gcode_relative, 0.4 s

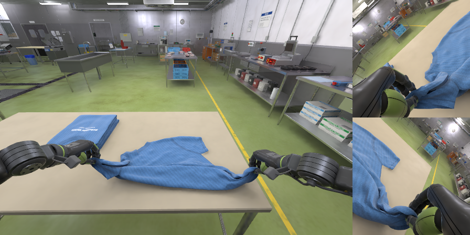R 457 -316 893, 15 2 -99, 97 17 15, 0, tips 15 45 121, 19 59 125, 3 57 124, -13 53 122, -28 56 110. L 472 328 932, 19 -3 -98, -97 17 -19, 0, tips 19 -46 121, 23 -61 126, 5 -58 125, -12 -53 121, -27 -55 109. Base. Head 0 31. Camera 110 0 1356, 85 0 -52, 0 -100 0

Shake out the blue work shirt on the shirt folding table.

T1 G91 G1 X-10.0 Y5.3 Z-33.0 A-0.5 B2.5 C0.1 S0.0
T2 G91 G1 X-7.5 Y0.4 Z-24.7 A0.6 B2.3 C0.0 S0.0
